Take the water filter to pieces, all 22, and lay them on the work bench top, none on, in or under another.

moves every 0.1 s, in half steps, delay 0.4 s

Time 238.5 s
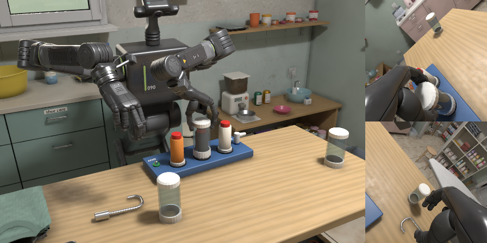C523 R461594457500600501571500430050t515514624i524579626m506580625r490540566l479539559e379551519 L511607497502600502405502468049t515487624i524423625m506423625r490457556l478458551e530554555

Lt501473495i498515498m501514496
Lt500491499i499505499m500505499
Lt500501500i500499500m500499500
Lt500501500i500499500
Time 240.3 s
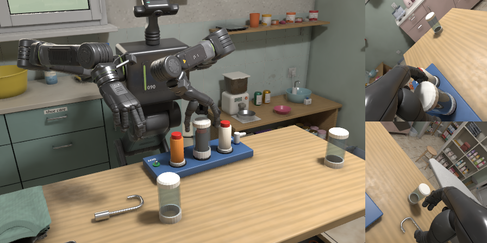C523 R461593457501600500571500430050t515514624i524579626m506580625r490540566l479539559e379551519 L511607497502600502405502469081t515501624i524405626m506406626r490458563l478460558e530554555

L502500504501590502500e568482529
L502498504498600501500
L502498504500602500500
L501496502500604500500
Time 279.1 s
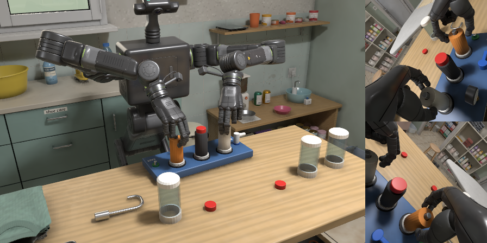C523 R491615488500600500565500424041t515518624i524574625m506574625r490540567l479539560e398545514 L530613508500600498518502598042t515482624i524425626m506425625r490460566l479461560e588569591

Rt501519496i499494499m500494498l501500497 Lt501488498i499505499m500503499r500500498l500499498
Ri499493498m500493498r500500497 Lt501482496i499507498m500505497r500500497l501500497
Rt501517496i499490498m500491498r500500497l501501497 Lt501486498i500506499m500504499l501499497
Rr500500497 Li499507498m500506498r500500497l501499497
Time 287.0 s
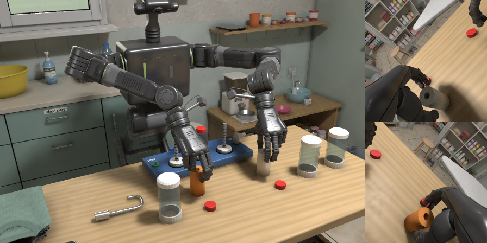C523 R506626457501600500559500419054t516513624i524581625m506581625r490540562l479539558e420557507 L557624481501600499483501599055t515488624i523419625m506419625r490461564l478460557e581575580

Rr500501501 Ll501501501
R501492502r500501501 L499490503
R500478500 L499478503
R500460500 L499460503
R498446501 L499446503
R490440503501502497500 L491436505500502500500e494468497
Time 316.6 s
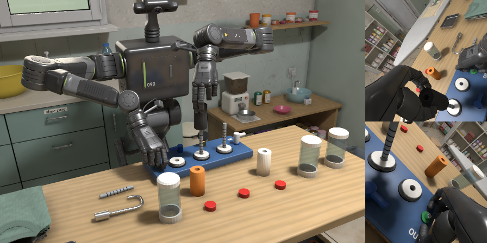C523 R474637485500600500565500424020t517522606i517571607m506543574r490540566l479539559e382564513 L509589497501600499514501599035t516480624i524431625m506430625r490457556l478458551e571555574

hold
hold
hold
hold
R501500502t500502500i500497500
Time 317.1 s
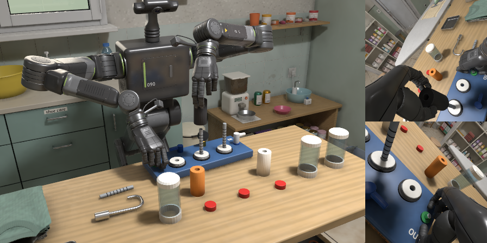C523 R474637485500600500565500424020t517522606i517572607m506543574r490540566l479539559e382564513 L509586498501600499514501599035t516480624i524431625m506430625r490457556l478458551e570553575

Rt501505500i501495500
hold
Ri501495500
R499498503i500495500
Rt500501500
Rt500502500i500496500
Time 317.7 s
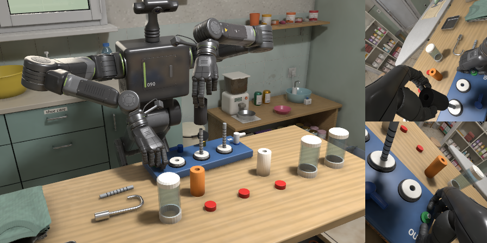C523 R474637485500600500565500424015t517525606i517568607m506543574r490540566l479539559e382564513 L509586498501600499514501599035t516480624i524431625m506430625r490457556l478458551e570553575

Rt500499500i500500501 Lt500482496m500511496
Rt500501499i500498499m500501499r500500499
Rt500502499i501497499m500500497r500500497l501500497
hold
Rt500503500i501496499m500500497r500500497
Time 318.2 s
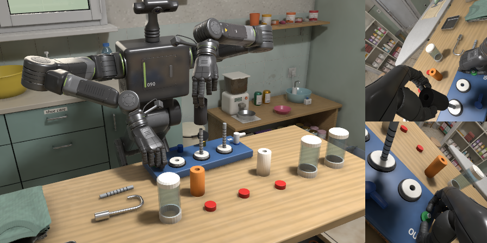C523 R474637485500600500565500424010t517528606i518563608m506543574r490540566l479539559e382564513 L509586498501600499514501599035t516480624i524431625m506430625r490457556l478458551e570553575

Rt500503499m500500497r500500497l500500498
Rm500500497l500500498
Ri500495498m500500497r500500497l500500498
hold
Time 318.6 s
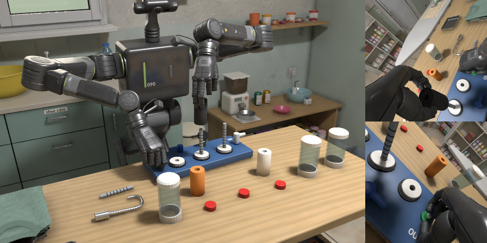C523 R474637485500600500565500424009t518529606i518563608m506543572r490540563l479539557e382564513 L509586498501600499514501599035t515480624i524431625m507430625r490457556l478458551e570553575

R501498502m500500497r500501498l500501498
R499494503
R499488503
R500484500m500501499r500501499l500501499
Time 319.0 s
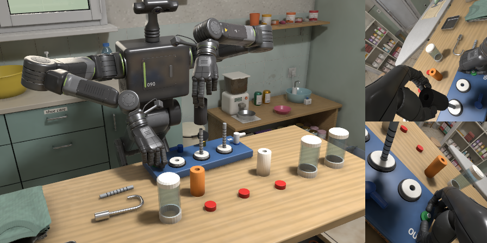C523 R474637485500600500565500424009t518529606i518563608m506543568r490540560l479539555e382564513 L509586498501600499514501599035t515480624i524431625m507430625r490457556l478458551e570553575

R500480500
R501478502
R502476504
R500478504
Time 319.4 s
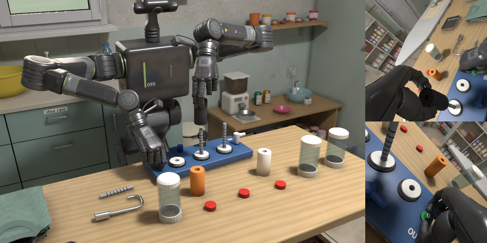C523 R473637485500600500565500424009t518529607i518563608m506543565r490541558l479540553e382564513 L509586498501600499514501599035t515480624i524431625m507430625r490457556l478458551e570553575

R499482503
hold
hold
hold
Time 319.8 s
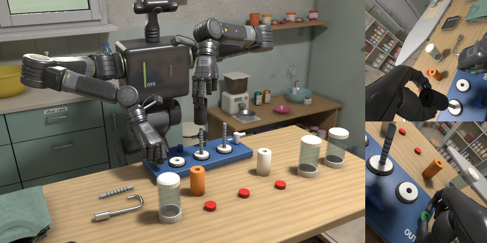C523 R473633485500600500565500424009t518529607i518563608m506544565r490541558l478541552e381562514 L509586498501600499514501599035t515480624i524431625m507430625r490457556l478458551e570553575

R493498495500502500500 L510498493
R482500487500506500500 L518498479500496500500
R472500479500508500500 L529498466500494500500
R471500475500510500500 L537498455498492501500
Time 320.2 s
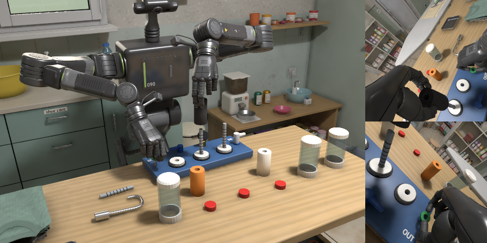C523 R473631485500600500565500424009t518529607i518563608m506544565r490541558l478541552e381561514 L509586498501600499514501599035t515480624i524431625m507430625r490457556l478458551e570553575

R470500471500512500500 L546498443498490501500
R472502470500512500500 L551498434500488500500e475504479
R471506472498512501500e489502506 L554508432499488498500
R474514478498512501500 L551520436497488499500
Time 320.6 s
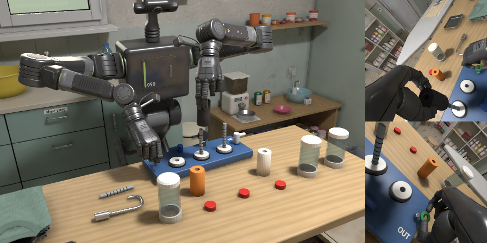C523 R470631482500600500562500422009t518529607i518563608m506544565r490541558l478541552e379562515 L512586493501600499512501599035t515480624i524431625m507430625r490457556l478458551e569554574

R481524485498512501500 L547544447497488499500
R489532492500510500500 L537564459498490501500
R495538498500506500500 L525584475500492500500e498538488
R498536501 L516590484499492498500
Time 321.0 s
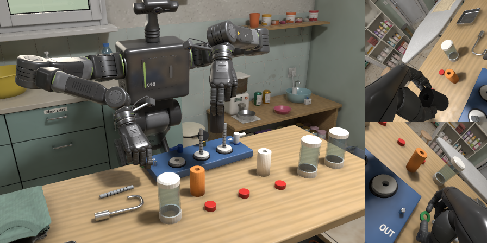C523 R464632476500600500556500417009t518529607i518563608m506544565r490541558l478541552e376563516 L522586480500600499505501600035t515480624i524431625m507430625r490457556l478458551e565556569

R499528503 L510586490
R501518502 L508582493
R501514502 L504568500498500501500t502482497m499512496
R500510504 L502556504
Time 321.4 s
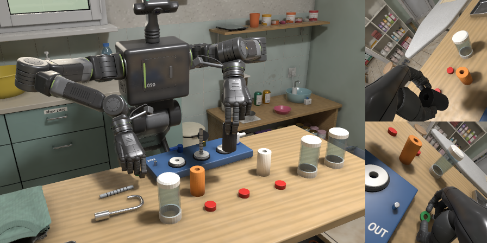C523 R461639473500600500550500413009t518529607i518563608m506544565r490541558l478541552e375566516 L529599471500600499498501600035t515480624i524431625m507430625r490457556l478458551e563563566

R500506504 L499538503
L496526502
L496514502
L499510503
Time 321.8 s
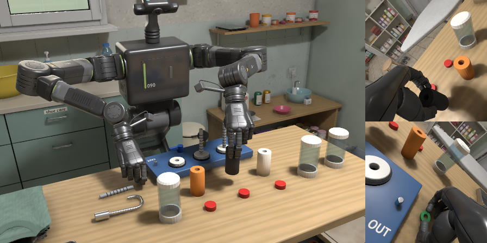C523 R461644473500600500550500413009t518529607i518563608m506544565r490541558l478541552e376568515 L531616469501600499496501600035t515480624i524431625m506430625r490457556l478458551e564571565

L501506502t500481496i499507499m500511496
hold
L501500502
Le497494499
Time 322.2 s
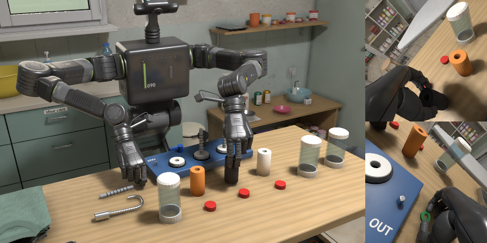C523 R461645473500600500550500413009t518530606i518563608m506544565r490541558l478541552e376569515 L530622469501600498496502600035t516481625i524432625m506431625r490457556l478458551e564574565

hold
hold
hold
Rt499501499i500498499 Lt500490498i500504499m500506498
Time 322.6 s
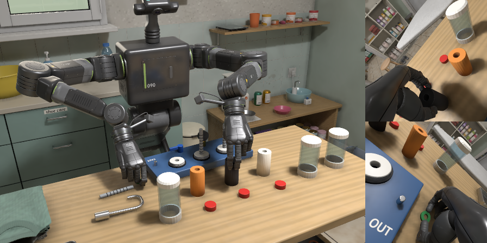C523 R461645473500600500550500413009t518530606i518563608m506544565r490541558l478541552e376569515 L530624469501600498496502600035t516481625i523432625m506431625r490457556l478458551e564575565

Rt500499500i500499500 Lt500501500i500501500m500501500
Ri500501500 Li500499500m500499500
Rt500498500i500502500 Lt500501500i500498500m500498500
Rt500497500i500503500 Lt500501500i500497500m500497500
Rt500496501i500504500 Lt500502500i500497500m500497500
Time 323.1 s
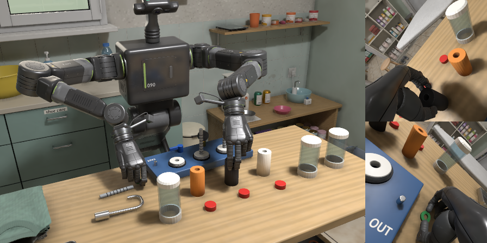C523 R461645473500600500550500413009t518530606i518563608m506544565r490541558l478541552e376569515 L530624469501600498496502600035t516481625i524432625m506431625r490457556l478458551e564574565

Rt499494501i499508500m500499504r500500502l500499502 Lt500507500i500490500m500491500r500501502l501502502
Rt499496500i498509500m500500506r500499504l500499504 Li500490500m500490500r500502506l500501503
Rm500500506l500499503 Lt500503500r500501505l501502506
Ri499505501m500500505 Lr500501503l500500504
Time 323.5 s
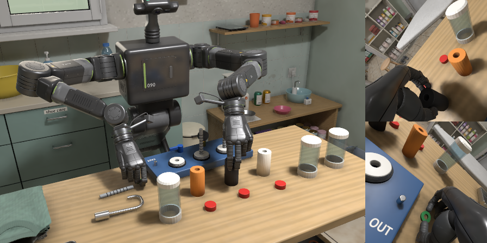C523 R461645473500600500550500413012t518528606i518565607m506544565r490541558l478541552e376569515 L530624469501600498496502600039t516483625i524429626m506429625r490457556l478458551e564574565

Rm500500504r500500502l500500502 Lr500500502l500500502
Ri500501500r500500502l500500503 Lr500500502l500500502
Rl500500502 Lr500500502
Ri500499500r500500502l500500502 Lr500500502
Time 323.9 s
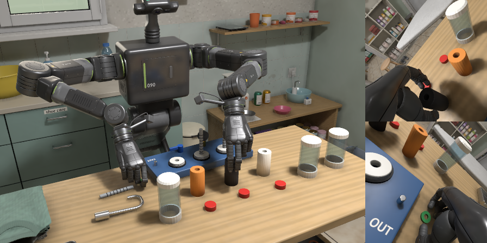C523 R461645473500600500550500413021t517522606i517573607m506544570r490540561l478540555e376569515 L530624469501600498496502600055t515489625i524419626m506419626r490459561l478460554e564574565

Ri500499501r500500502l501500501 Lr500500502l500500501
Ri500498501r500500502l501499502 Lr500500502l500500501
hold
R502498504 L500496504r500501501
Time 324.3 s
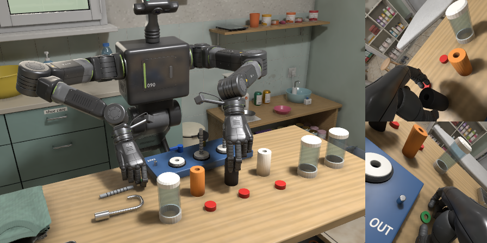C523 R461645473500600500550500413022t517522606i516574607m506544574r490540563l478540558e376569515 L530624469501600498496502600055t515488625i524419626m506418626r490459563l478460558e564574565

R502488504i500498500 L500484504l501501501
R501474506 L501470506
R501456506 L503452505
R503448505e497474506 L504444507501500502500
R510444506 L506442515499496510500
R519444510500498500500t500499500i500501500 L509448525497492520500
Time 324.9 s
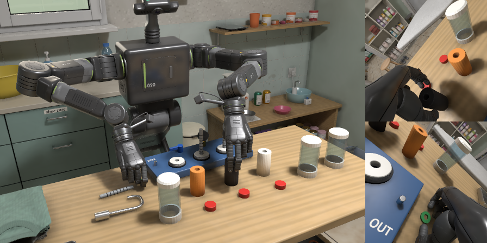C523 R461644473500600500550500413021t517522606i517572608m506544574r490540566l479539560e376568515 L530623469501600498496502600055t515488625i524419626m506418626r490460566l478460559e564574565

R532454517500490500500 L514462538497488529500
R543460520500480500500t500497500i500503500 L515466544495488532500t500499500i500501500m500501500
R549470523500476500500 L514472547494488535500t500496500i500502500m500502500
R550478525500476500500 L511474549496486534500t500499500
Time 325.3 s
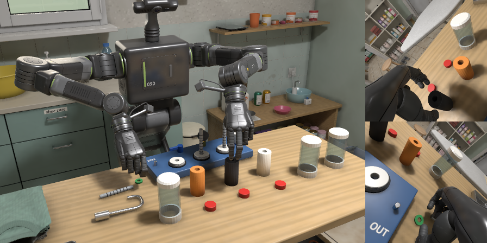C523 R461635474501600500550499413020t517522606i517571608m506544574r490540566l479539560e375564516 L530612470499600498495502600055t515488625i524419626m506418626r490460566l479461560e565569566

R551486527500476500500t499497501i499503500 L508474548496486534500t500498500i500502500m500502500
R551490527500478500500e536486487 L506478549496488534500t500493499i500505500m500505499r500499498l500500498
R551498527500478500500t499495502i499505501 L505484547494488535500t499497500i500503500m500504500r500499500l499500500
R553502526500480500500t500498500i500502500 L506486545493488533500t500495499i500503499m500503499l500500499
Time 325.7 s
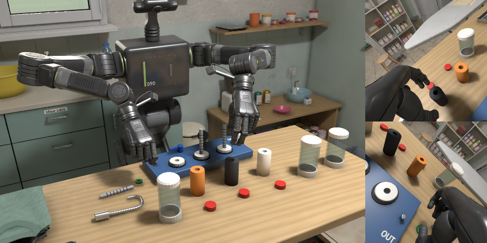C523 R469627477500600500559500419024t517520606i517574608m506544574r490540566l479539560e379561515 L532606477478597494486503599054t516488625i524419626m506419626r490460566l479461560e575570575

R548508526500482500500t500497502i500503502 L504492541491490534500t500499500i500502500m501501500r500500501l500500501
R543508524499482498500 L502494538490492535500t500497500i500502500m500501500
R533508519499486498500 L501498536490492535500t500493499i500504500m500504500r500500498l500500499
R526504513500490500500 L499500537489492534500t500498500i500503500m500504500r500501500l500500501e529530553
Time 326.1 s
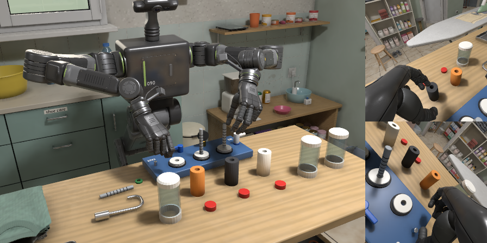C523 R479626482500600500571500430028t516517607i516577608m506544574r490540566l479539560e385558513 L533601486456589487476502597044t515482624i524424626m506423625r490459565l479461559e585573586

R514500508e516496496 L498502538487492534500t500495499i500503499l501500500
L497504540489494534500t500502500i500500501r500500501l500500501e522532557
Re502488504 L497494540487494534500i500499500
L497510540489492534500e514540551
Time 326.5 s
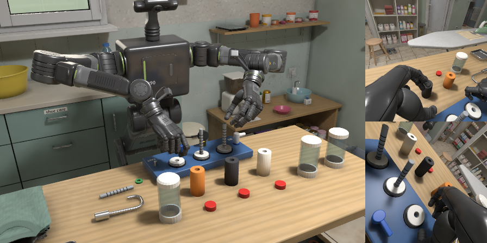C523 R488628487500600500579500439033t516514609i516580610m506544574r490540566l479539560e392559510 L533600494438575478469502595039t515479624i524426625m506425625r490459566l479461559e591580597

Re500496500 L498504533487492534500t500501501
R501492502499500498500 L497504531488492532500
L494532531494494526500
L495546523494496519500
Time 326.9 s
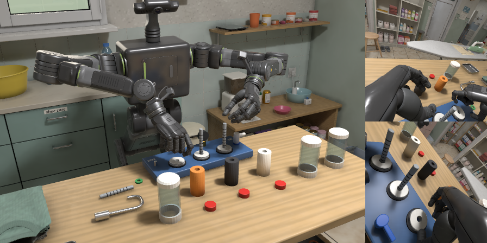C523 R490628488500600500581500441033t516514609i516580610m506544574r490540566l479539560e394559510 L533600501424556469463502593035t515478624i524428626m506428625r490460566l479461560e596587608

L494552515
L495552507
L496544502
L498534501
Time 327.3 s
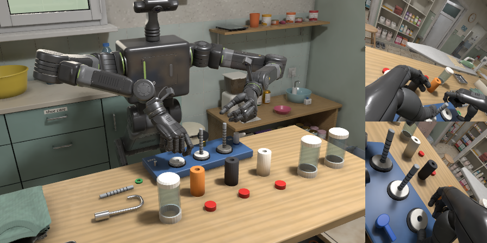C523 R490628488500600500581500441033t516514609i516580610m506544574r490540566l479539560e394558510 L532601507415536461458500591036t515479625i524427625m506428625r490460566l478461560e597591618

L498518501
hold
hold
hold
